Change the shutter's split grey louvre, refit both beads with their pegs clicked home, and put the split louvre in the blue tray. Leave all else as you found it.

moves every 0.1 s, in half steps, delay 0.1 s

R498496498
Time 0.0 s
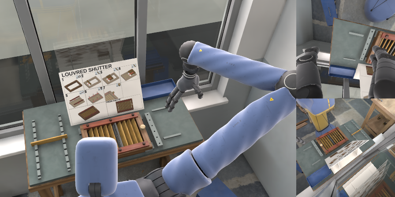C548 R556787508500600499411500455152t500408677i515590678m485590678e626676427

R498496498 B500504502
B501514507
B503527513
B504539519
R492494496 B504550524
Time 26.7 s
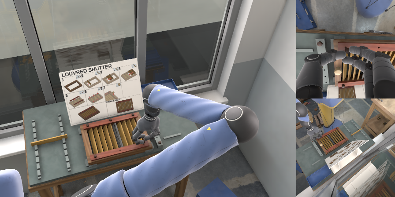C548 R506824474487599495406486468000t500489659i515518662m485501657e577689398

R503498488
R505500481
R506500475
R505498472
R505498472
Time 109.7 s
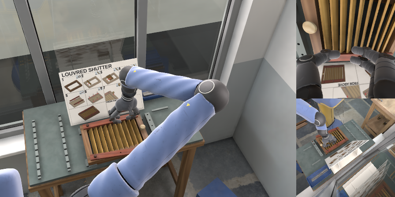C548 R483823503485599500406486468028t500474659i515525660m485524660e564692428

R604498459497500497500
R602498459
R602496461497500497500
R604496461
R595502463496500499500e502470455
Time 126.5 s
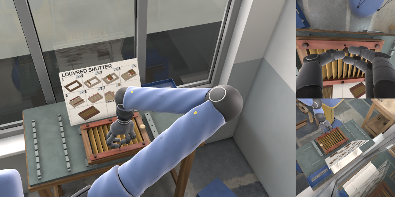C548 R476820465487599495406486468001t500487659i515516661m485505658e566681413

R499496496502500500500
hold
hold
hold
R499504498
R501510496
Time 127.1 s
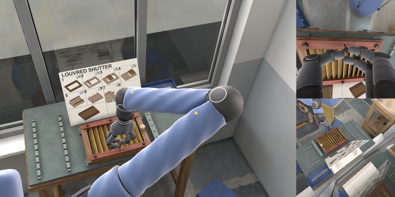C548 R476820464487599496406486468001t500487659i515516661m485505658e566682412

R501512496
R499510498
R499508498
R500508498
R500508498
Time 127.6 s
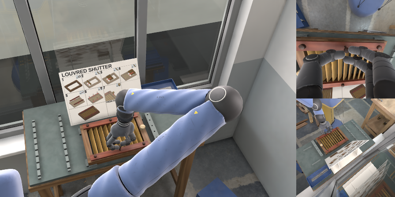C548 R476824464487599496406486468001t500487659i515516661m485505658e567684414

R499506498
R499504498
R499504498
hold
hold
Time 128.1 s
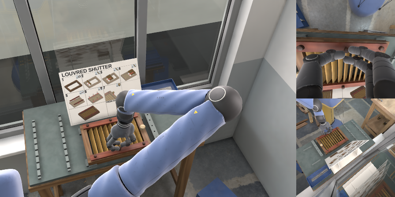C548 R476826464487599496406486468001t500487659i515516661m485505658e567685416

Rt500503499
hold
Rt500504498i500494497
Rt500505497i500493496m500498499
R500500498
R500502498
R499504498i500493497
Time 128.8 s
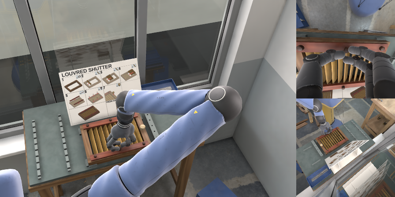C548 R476826464487599496406486468000t500487659i515516660m485503658e567685416

R499506498
R499508498
R499510498
R499512498t500506496i500491496m500499499
R500510498t500507496i500490496m500498499
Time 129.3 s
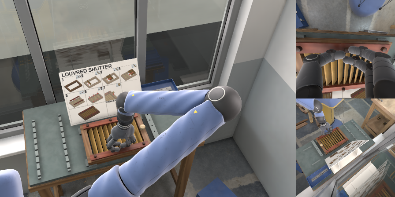C548 R476828464487599496406486468000t500487658i515517660m485503657e567687417

R500506498t500509496i500489495m500497499
R499502498500502500500t500510494i500488494m500496498
Rt500511494i500487494m500496498
R499500498t500511493i500486493
Rt500512493m500496498
hold
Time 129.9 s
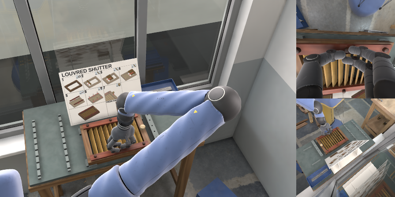C548 R476829464487599496406486469000t500488658i515517661m485500657e567687418

R499502498
hold
hold
R499504498
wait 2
R499502498t500506497i500492497m500498499
R499500498t500499500i500499500m500499500
Rt500498500i500501500m500502500
R499496498t500497500i500503500m500503500
R499480498t500496500i500505501m500504500
R499462498t500492500i500508500m500513501e494474480
R499442496501500496500t500485500i500515499m500519501
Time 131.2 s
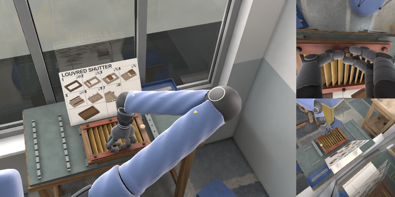C548 R476826464487599496406486469009t500483658i515522661m485506657e567685416

R500430492501500494500t500480503i500521511m500525505
R500420490502500492500t500483506i500517512m500524509
R500414490502500490500i500508506m500519508
R498412489503500488500i500498497m500511504
R498418491503500488500
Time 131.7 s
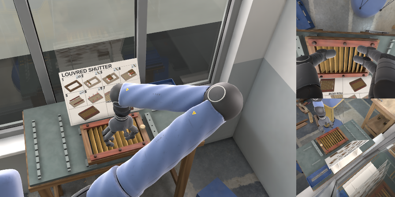C548 R477805463495600498405494469055t500461664i515540669m485537666e562671406

R500434492502500490500e474452471
R499454494501500494500i500500499
R501476496501500496500t500499500
R500490498
hold
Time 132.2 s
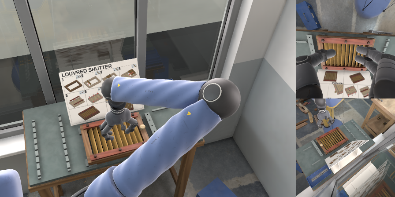C548 R477795462500600500405500468056t500461665i515539667m485539666e557662401

hold
hold
hold
hold
hold
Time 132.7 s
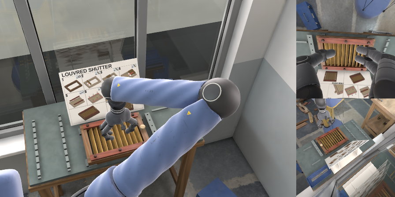C548 R477795462500600500405500468056t500460665i515539667m485539666e557662401

hold
hold
hold
hold
hold
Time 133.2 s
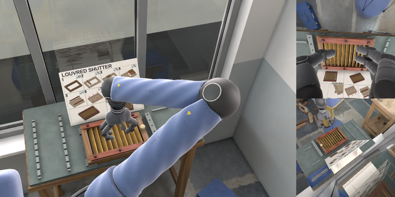C548 R477795462500600500405500468056t500460665i515539667m485539666e557662401

done
